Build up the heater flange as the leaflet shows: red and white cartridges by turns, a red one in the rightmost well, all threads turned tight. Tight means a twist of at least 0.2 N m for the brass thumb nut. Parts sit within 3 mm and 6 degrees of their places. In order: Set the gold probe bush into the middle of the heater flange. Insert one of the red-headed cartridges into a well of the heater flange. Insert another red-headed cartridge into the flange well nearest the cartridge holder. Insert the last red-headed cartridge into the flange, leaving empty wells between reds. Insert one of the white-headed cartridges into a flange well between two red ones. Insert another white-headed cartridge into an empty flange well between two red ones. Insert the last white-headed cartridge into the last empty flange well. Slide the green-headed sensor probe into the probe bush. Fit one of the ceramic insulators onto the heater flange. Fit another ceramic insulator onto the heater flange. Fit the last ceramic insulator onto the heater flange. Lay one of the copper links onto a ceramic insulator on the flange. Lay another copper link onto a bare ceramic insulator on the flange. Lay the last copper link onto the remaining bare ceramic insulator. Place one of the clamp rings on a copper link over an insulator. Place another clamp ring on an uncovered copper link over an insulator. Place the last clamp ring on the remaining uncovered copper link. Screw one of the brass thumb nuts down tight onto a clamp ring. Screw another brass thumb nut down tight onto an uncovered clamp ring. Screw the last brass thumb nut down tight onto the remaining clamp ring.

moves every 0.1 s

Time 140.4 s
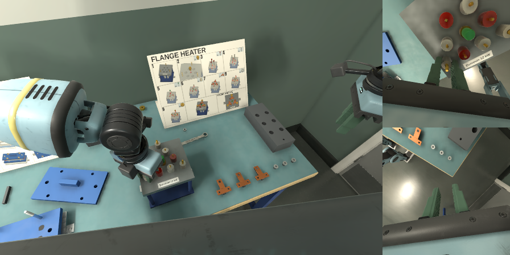C550 R600592327500600500543500590031e641536262 L468619304500600500591500458026e397537290 E493550

L500503501500500500500
L500500501
R494508499500502500500 L499489499
R482522498500507500500 L498471499
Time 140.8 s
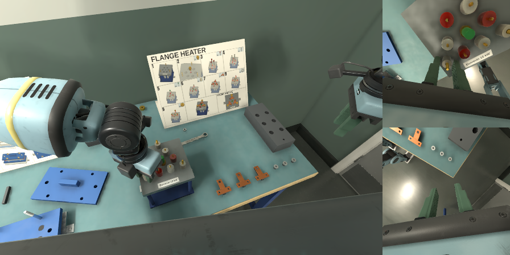C550 R597594326500600500546500589034e641536263 L468616304500600500591500458025e396537290 E493550

R471534497500514500500 L490461499
R465542497500520500500 L475463496e475477480
R462545496500524500500 L460473494e463483470
R460546495501527500500 L446483492e455493459
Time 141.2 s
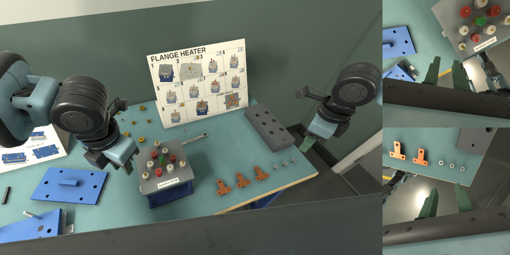C550 R584610325500600499568500574034e636536273 L458602302500600501591500458025e385528281 E493550

R461544495501527500500 L440489491e452500451
R461545495501526501500 L438491490e456504447
R464544496501522501500e477519532 L439492490e461507444
R468537497501517501500e478523526 L439490490e467509442
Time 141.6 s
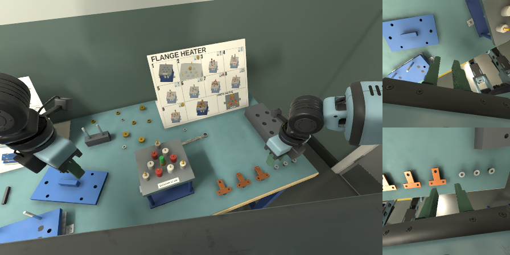C550 R566632322500600500591500541034e627541288 L428597297501600500591499458025e366529257 E493550

R478526497500511501500e484518517 L439490490e474512441
R490512498500505500500 L438491490e479514443
L438491491
L440491491
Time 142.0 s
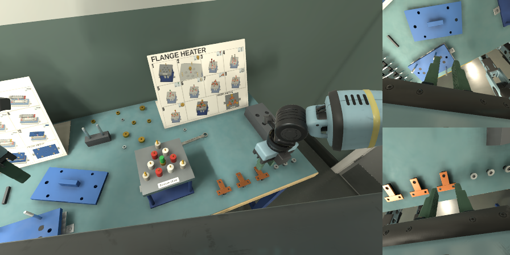C550 R562637322500600500594500534034e622545293 L404594293501600500591499458025e356535232 E493550

L455493493
L479497497
hold
L500500502
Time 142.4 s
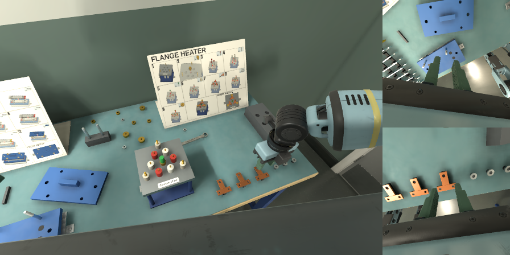C550 R562637322500600500594500534034e622545293 L392592291501600500591499458025e355539223 E493550

L500500501500500501500
R499509500
R497524501500501500500
R497531501
